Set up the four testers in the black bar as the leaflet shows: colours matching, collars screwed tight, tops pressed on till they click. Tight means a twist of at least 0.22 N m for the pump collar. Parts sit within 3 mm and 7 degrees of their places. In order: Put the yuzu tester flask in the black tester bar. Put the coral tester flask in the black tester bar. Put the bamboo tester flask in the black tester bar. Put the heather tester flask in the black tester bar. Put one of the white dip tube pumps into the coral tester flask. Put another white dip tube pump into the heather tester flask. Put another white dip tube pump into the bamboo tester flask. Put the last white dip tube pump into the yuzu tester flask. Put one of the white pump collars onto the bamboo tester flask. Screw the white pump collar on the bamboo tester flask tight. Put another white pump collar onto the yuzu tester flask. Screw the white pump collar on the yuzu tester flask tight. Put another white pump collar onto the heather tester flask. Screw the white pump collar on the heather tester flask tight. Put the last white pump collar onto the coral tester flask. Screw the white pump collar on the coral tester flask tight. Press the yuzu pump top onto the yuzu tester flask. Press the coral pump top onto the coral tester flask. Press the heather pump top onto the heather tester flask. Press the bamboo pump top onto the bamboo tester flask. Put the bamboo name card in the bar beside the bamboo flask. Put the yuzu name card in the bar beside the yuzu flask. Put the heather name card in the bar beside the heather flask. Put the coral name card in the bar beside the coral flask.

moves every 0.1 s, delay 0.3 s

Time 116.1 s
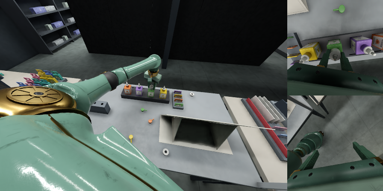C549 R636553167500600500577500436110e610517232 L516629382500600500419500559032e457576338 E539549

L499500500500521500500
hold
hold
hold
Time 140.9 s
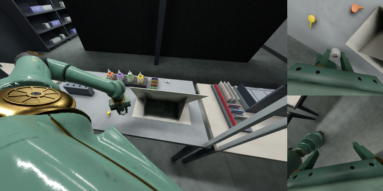C549 R636553167500600500577500436110e610517232 L466634332502600501596498529033e400546326 E539549

L454479519500482501500e481480468
L454479519500482501500e484485469
L454479518500483500500
L454479518500484500500
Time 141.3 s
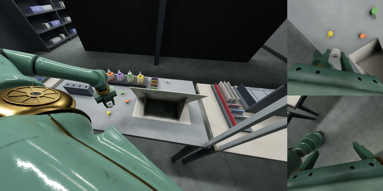C549 R636553167500600500577500436110e610517232 L446625340502600501584498554033e388534312 E539549

L456481517500486501500
L460483516500487501500
L466489514500490500500e496497489
L472497511500492500500e497502494
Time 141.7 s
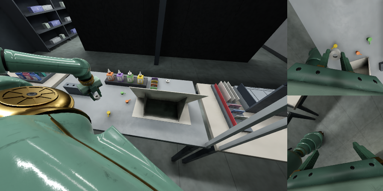C549 R636553167500600500577500436110e610517232 L426615348501600501567498574033e382527299 E539549

L481508507500494501500
L491515503501496501500
L497511501
L499503500
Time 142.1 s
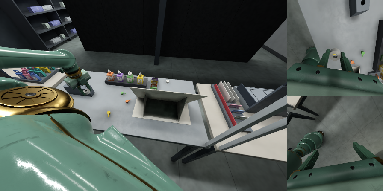C549 R636554167500600500577500436110e610518232 L410611354501600501555498584033e380525295 E539549

L499500500500500500500
hold
B500500499
B503503492
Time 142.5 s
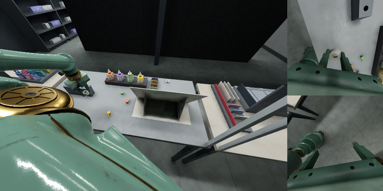C549 R636554167500600500577500436110e610518232 L408615355500600502552498586033e381526296 E539549

B509508480
B515514466
L501501502 B520520453
B525525441
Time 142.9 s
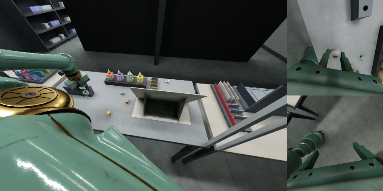C549 R636554167500600500577500436110e610518233 L408615356500600502551498586033e381526297 E539549

B528527434
B531529428
B532529427
B531529429
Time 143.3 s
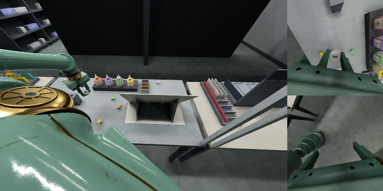C549 R636553167500600500577500436110e610518232 L408615355500600502552498586033e381526296 E539549

B529527433
B526524441
B521520452
B515515464
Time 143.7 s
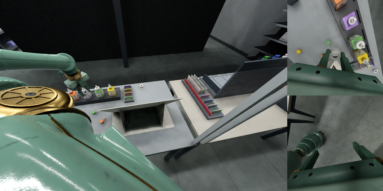C549 R636553167500600500577500436110e610517232 L408615355500600502552499586033e381526296 E539549

B509510477
hold
hold
hold
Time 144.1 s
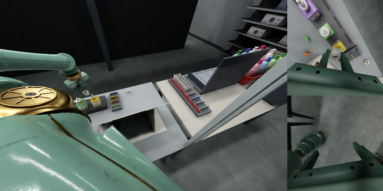C549 R636553167500600500577500436110e610517231 L408616355500600501552499586033e381526296 E539549

hold
hold
hold
hold
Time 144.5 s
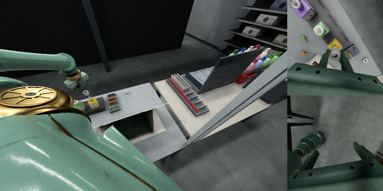C549 R636554167500600500577500436110e610518232 L408615355500600502552498586033e381526297 E539549

hold
hold
L502503500
L504507499499500500500
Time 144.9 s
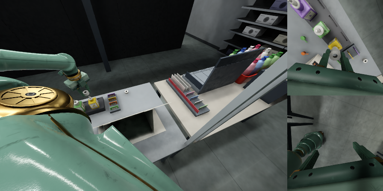C549 R636554167500600500577500436110e610518232 L408615355500600502552498586033e381526296 E539549

L505508498499500499500
L504508498
L502510499
L501513499
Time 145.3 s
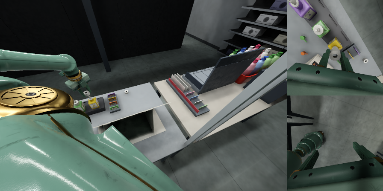C549 R636554167500600500577500436110e610518232 L409617355500600501552499586033e381526297 E539549

L500514500
L500514500
L500513500
L499512500
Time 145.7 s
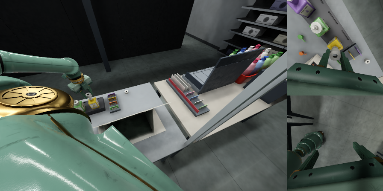C549 R636554167500600500577500436110e610518232 L410621355501600501551499586033e382528299 E539549

L500507500500500500500
L500502499
hold
hold
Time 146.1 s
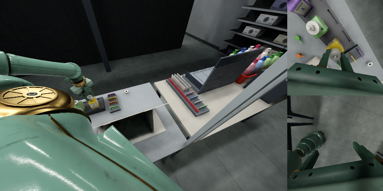C549 R636554167500600500577500436110e610518232 L410628355501600501551499586033e383529302 E539549

L500499499499512500500
L500500499499532500500
L500501499499547500500
L500501499499552500500
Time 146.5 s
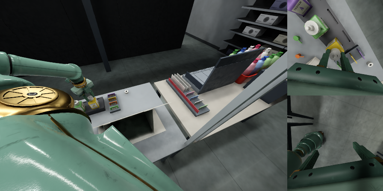C549 R636554167500600500577500436110e610518232 L410628355501600501552499586033e383530302 E539549

L500501499499552500500
L499501499499553500500
L499501499499553500500
L499500499499553500500
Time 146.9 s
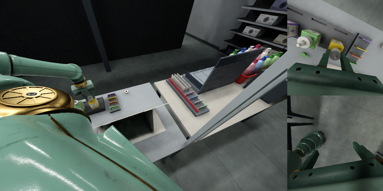C549 R636554167500600500577500436110e610518232 L410628355501600500591499541033e383530303 E539549

L499501499499552500500
L499501499499553500500
L499500499499552500500
L500500499499552500500
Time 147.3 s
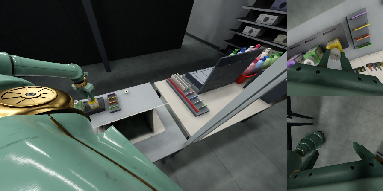C549 R636554167500600500577500436110e610518232 L410629355501600499596499474033e383531303 E539549

L500501499499553499500
L500501499499552499500
L500501499499552500500
L499501499499552500500
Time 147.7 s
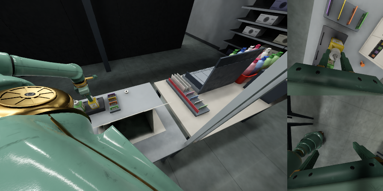C549 R636554167500600500577500436110e610518232 L410629355500600499550499413033e383531303 E539549

L499500499498553500500
L499500499498552500500
L499501499499552500500
L499501499499553500500
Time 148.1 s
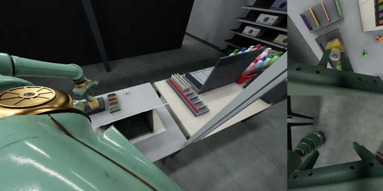C549 R636554167500600500577500436110e610518232 L410629355499600500474500403033e383531303 E539549

L499501499499552500500
L499500499499552500500
L499500499499552500500
L499501500499552500500
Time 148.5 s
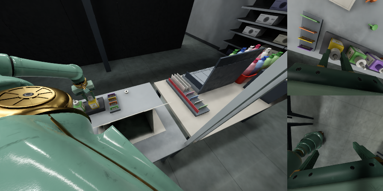C549 R636554167500600500577500436110e610518232 L410629355499600501413500451033e382532302 E539549

L499501500500541500500
L499500500500520500500
hold
hold
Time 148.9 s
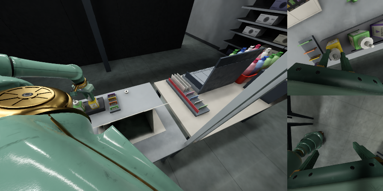C549 R636554167500600500577500436110e610518232 L410629355500600501406499535033e382532302 E539549

hold
L500501500500500501514
L500501500500500501509
L500500500500500500500
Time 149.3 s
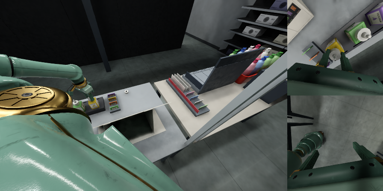C549 R636554167500600500577500436110e610518232 L410629355500600501414500551033e382532302 E539549

hold
L500499500500488500500e499501498
L500499500500466500500
L500500500501451500500
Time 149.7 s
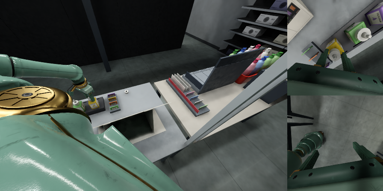C549 R636553167500600500577500436110e610518232 L410629355499600501414499551042e382532302 E539549

L500500499501446501500e501498502
L500500499500446501500
L500499500500445500500
L500500500500445500500
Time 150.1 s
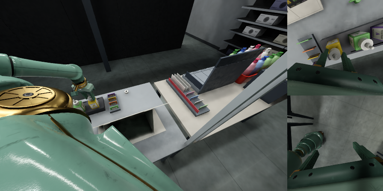C549 R636553167500600500577500436110e610517232 L410629355499600501401499510042e383531302 E539549

L500500500501445500500e500499500
L500500500501445501500
L500499499500445501500
L500499499500444500500
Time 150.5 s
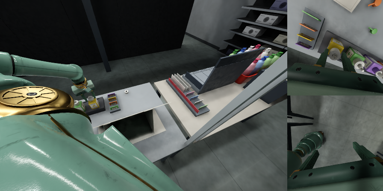C549 R636554167500600500577500436110e610518232 L410629355499600500418499443042e383530304 E539549

L500500500500445500500e501498501
L500500500500445500500
L500500500501446501500
L500499500501445501500
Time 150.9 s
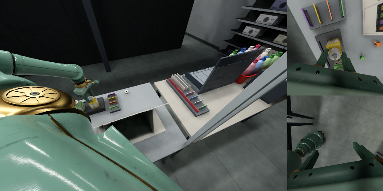C549 R636554167500600500577500436110e610518232 L410629355499600499486499401042e384529304 E539549

L500499500500446500500e500498500
L500500500500445500500
L500500500500446500500
L500500499501445500500
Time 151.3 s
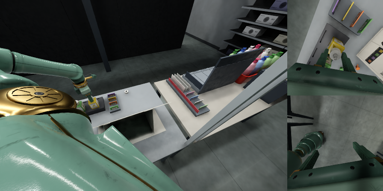C549 R636553167500600500577500436110e610517232 L410629355500600499571500430042e385527305 E539549

L500499500501445500500e500497499
L500499500500446500500
L500500500500445500500
L500500500500446501500
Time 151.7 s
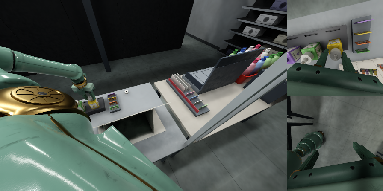C549 R636554167500600500577500436110e610518232 L410629355501600499600499505042e385526306 E539549

L500499500501446501500e502497502
L500499500501458500500
L500500500500479500500
hold
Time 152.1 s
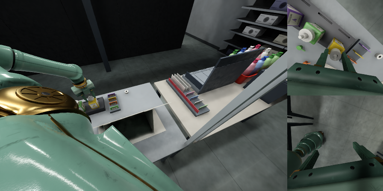C549 R636554167500600500577500436110e610518232 L410629355501600500572499569042e386525307 E539549

L500500500
hold
L499499499500500500460
L500499499500500500460
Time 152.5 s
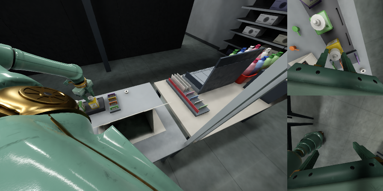C549 R636553167500600500577500436110e610518232 L410629355501600500531500595042e386524307 E539549

L500500500500500500463
hold
hold
L500501500
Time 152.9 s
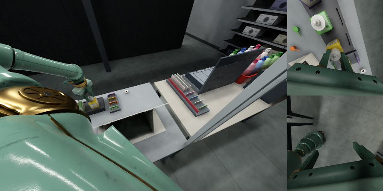C549 R636553167500600500577500436110e610518232 L410629355501600500531500595032e386524307 E539549

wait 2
L500501499500513500500
L500501499500534499500
L500501499500550499500
L500501499499554499500
L500501499499555500500
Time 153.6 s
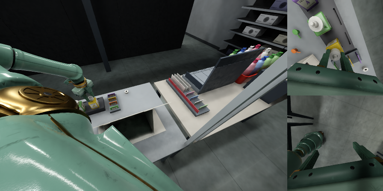C549 R636554167500600500577500436110e610518232 L410629355501600500544499590032e386524307 E539549

L500501499499554500500
L500501499499554500500
L499501498499555500500
L499501498499555500500
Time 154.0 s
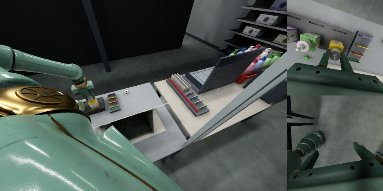C549 R636553167500600500577500436110e610518232 L410629355501600500595499531032e386525307 E539549

L499501499498554500500
L499500499498555500500
L499501499499555500500
L499501499499554500500
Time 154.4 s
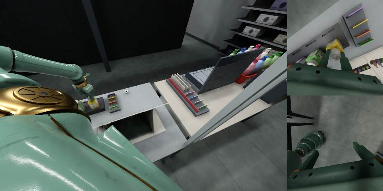C549 R636554167500600500577500436110e610518232 L410629355501600500588499452032e385526306 E539549

L499501498499555500500
L499501498499554500500
L499501499498554500500
L499500499498554501500
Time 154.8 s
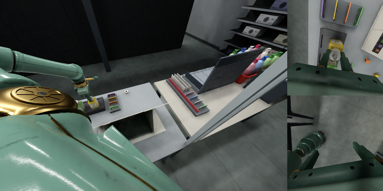C549 R636554167500600500577500436110e610518232 L410629355500600500524500403032e385527306 E539549

L499501498499554501500
L498501498499555500500
L498500499498555500500
L498500499498554501500
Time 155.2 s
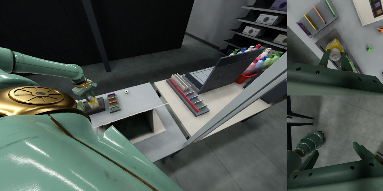C549 R636553167500600500577500436110e610518232 L410629355499600501447500415032e385527306 E539549

L499501499499555501500
L499501499500555501500
L498501499500554501500
L498501500499543501500
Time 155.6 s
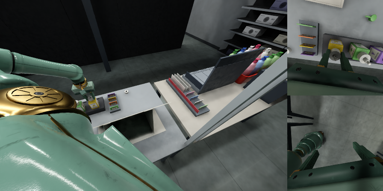C549 R636553167500600500577500436110e610518232 L410629355500600501402500481032e384528305 E539549

L499500500499521501500
hold
L499500500
hold
